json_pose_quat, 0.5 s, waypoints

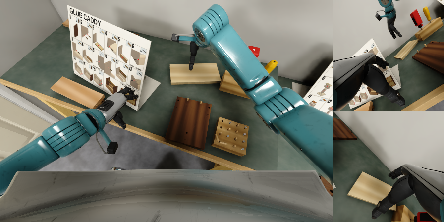R 592 -109 967, 1 5 -100, 98 -21 0, 96, tips 16 -14 122, 21 105 125, 4 107 124. L 362 131 933, 28 -19 -94, -89 30 -33, 96, tips 15 12 123, 21 -104 125, 4 -104 126. Base. Head 0 62. Camera 119 0 1384, 47 0 -88, 0 -100 0
{"right": {"position": [0.592, -0.109, 0.967], "rotation": [0.016, -0.777, -0.629, -0.020], "gripper": 0.096, "thumb": [0.016, -0.014, 0.122], "index": [0.021, 0.105, 0.125], "middle": [0.004, 0.107, 0.124]}, "left": {"position": [0.362, 0.131, 0.933], "rotation": [0.060, -0.567, 0.805, -0.163], "gripper": 0.096, "thumb": [0.015, 0.012, 0.123], "index": [0.021, -0.104, 0.125], "middle": [0.004, -0.104, 0.126]}, "base": [0.000, 0.000, 0.000], "head": [-0.001, 1.081]}

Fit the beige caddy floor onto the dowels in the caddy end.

{"right": {"position": [0.603, -0.110, 0.947], "rotation": [0.013, -0.759, -0.650, -0.017], "thumb": [0.016, -0.018, 0.120], "index": [0.021, 0.111, 0.121], "middle": [0.004, 0.111, 0.123]}, "left": {"position": [0.364, 0.109, 0.931], "rotation": [0.071, -0.561, 0.809, -0.157], "gripper": 0.088, "thumb": [0.015, 0.004, 0.125], "index": [0.021, -0.099, 0.126], "middle": [0.004, -0.100, 0.126]}}
